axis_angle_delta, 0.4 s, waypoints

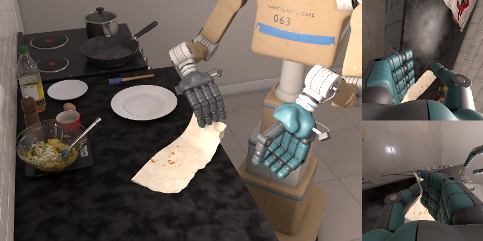R 478 -163 87, 41 67 -61, 52 38 77, 0, tips 0 -16 181, 43 4 184, 14 4 184, -14 4 184, -43 4 184. L 720 127 180, 54 -32 -78, 68 -39 62, 50, tips 0 40 181, 43 -36 184, 14 -36 184, -14 -36 184, -43 -36 184. Camera 1681 374 981, -72 -40 -57, -48 88 0

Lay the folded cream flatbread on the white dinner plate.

right position: 1.9 -14.9 4.4; rotation: -0.25 0.25 0.93 26.8; thumb: 0.0 2.6 -1.3; index: 0.0 -1.0 -0.5; middle: 0.0 -1.0 -0.5; ring: 0.0 -1.0 -0.5; little: 0.0 -1.0 -0.5
left position: 0.0 0.0 0.0; gripper: 5.1; thumb: 0.0 0.1 0.0; index: 0.0 0.1 0.0; middle: 0.0 0.0 0.0; ring: 0.0 0.0 0.0; little: 0.0 0.1 0.0
